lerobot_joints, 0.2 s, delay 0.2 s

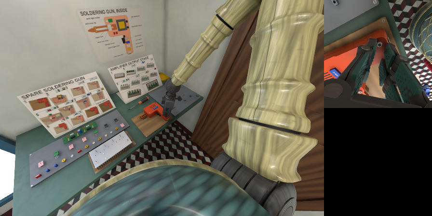R joints 147 29 3 131 -59 -21 -20, 554 -286 873, 6 12 -99, -89 46 0, 16. Torso joints 606. Base. Head -27 47. Camera 121 -36 1454, 61 -30 -73, -45 -89 0
{"j1.pos": 146.8, "j2.pos": 28.7, "j3.pos": 3.1, "j4.pos": 131.1, "j5.pos": -58.6, "j6.pos": -21.4, "j7.pos": -20.4, "grip.pos": 14, "t1.pos": 605.8, "forward.pos": 0.0, "left.pos": 0.0, "turn_left.pos": 0.0, "pan.pos": -26.5, "tilt.pos": 46.9}

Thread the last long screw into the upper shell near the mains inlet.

{"j1.pos": 143.5, "j2.pos": 42.7, "j3.pos": 13.2, "j4.pos": 129.2, "j5.pos": -64.8, "j6.pos": -39.8, "j7.pos": -64.7, "grip.pos": 14, "t1.pos": 605.5, "forward.pos": 0.0, "left.pos": 0.0, "turn_left.pos": 0.0, "pan.pos": -26.4, "tilt.pos": 46.9}
